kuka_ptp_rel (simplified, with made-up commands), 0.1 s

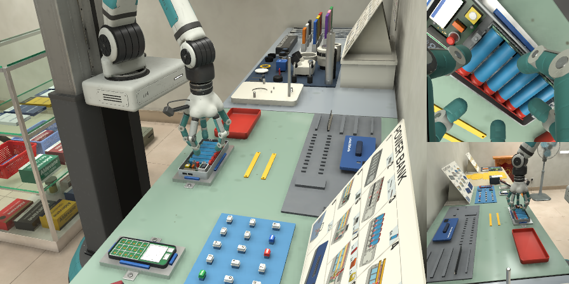R joints 19 13 134 4 34 -113, 410 -112 830, -1 4 -100, -1 100 4, 77, tips 0 -53 147, 41 -13 147, 25 34 147, -26 36 147, -41 -13 147. Torso joints 597. Base. Camera 972 -1015 1343, -46 77 -44, 87 48 -7

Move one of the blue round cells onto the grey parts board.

PTP_REL {A1 0.21, A2 0.53, A3 0.23, A4 0.10, A5 -0.46, A6 -3.82}
GRIP(66.2)
SET_thumb({thumb_x 0.0, thumb_y 3.6, thumb_z 0.0})
SET_ring({ring_x 2.0, ring_y -1.8, ring_z 0.0})
